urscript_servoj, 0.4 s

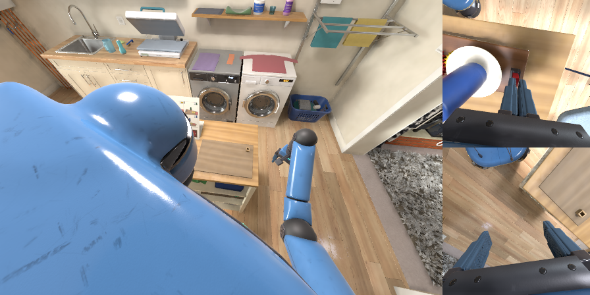R joints -35 35 81 0 -115 35, 524 90 239, 0 0 -100, 0 100 0, 94. L joints 92 39 45 -2 -86 -55, 52 780 92, -3 -2 -100, -60 80 0, 6. Torso joints 832. Base. Camera 77 49 886, 38 42 -82, 74 -67 0
servoj([-0.6047, 0.6052, 1.4089, 0.0004, -2.0097, 0.6047]) # right
rq_move(0) # right
servoj([1.6088, 0.6893, 0.7884, -0.0269, -1.5008, -0.9627]) # left
rq_move(239) # left
set_torso([0.832])
set_base([0.000, 0.000, 0.0000])

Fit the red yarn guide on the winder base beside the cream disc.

servoj([-0.6060, 0.6075, 1.4048, -0.0002, -2.0086, 0.6057]) # right
servoj([1.6153, 0.6624, 0.8309, -0.0122, -1.4996, -0.9793]) # left
rq_move(254) # left
set_base([0.000, 0.000, -0.0005])
